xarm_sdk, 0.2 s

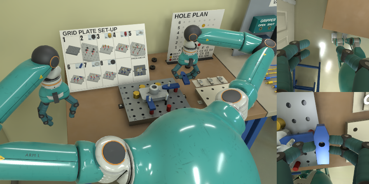R 407 -298 99, 0 -1 -100, -34 -94 1, 21, tips 0 -21 129, 12 17 130, -12 17 130. L 339 299 187, 0 0 -100, -10 -99 0, 54, tips 0 36 145, 12 -34 146, -12 -35 146. Base. Camera -269 360 787, 65 -39 -65, -49 -87 3
right.set_servo_cartesian([407.3, -297.9, 99.3, 179.3, -0.1, -19.9])
right.set_gripper_position(138)
right.move_thumb(0.0, -20.6, 128.8)
right.move_index(11.5, 17.0, 129.7)
right.move_middle(-11.5, 16.9, 130.5)
left.set_servo_cartesian([339.5, 299.1, 187.4, -179.8, -0.2, -5.7])
left.set_gripper_position(361)
left.move_thumb(0.0, 36.2, 145.4)
left.move_index(11.5, -34.1, 146.2)
left.move_middle(-11.5, -35.0, 146.4)
base.move(0.0, 0.0, 0.0)

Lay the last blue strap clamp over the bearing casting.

right.set_servo_cartesian([388.2, -251.2, 100.3, 179.8, -0.2, -18.4])
right.set_gripper_position(38)
right.move_thumb(0.0, -10.1, 123.3)
right.move_index(11.5, 8.3, 125.8)
right.move_middle(-11.5, 7.3, 126.0)
left.set_servo_cartesian([339.4, 299.4, 187.2, -179.8, -0.2, -5.7])
left.set_gripper_position(363)
left.move_thumb(0.0, 36.8, 145.3)
left.move_index(11.5, -34.4, 146.2)
left.move_middle(-11.5, -35.6, 146.4)
base.move(-0.1, 0.0, 0.0)
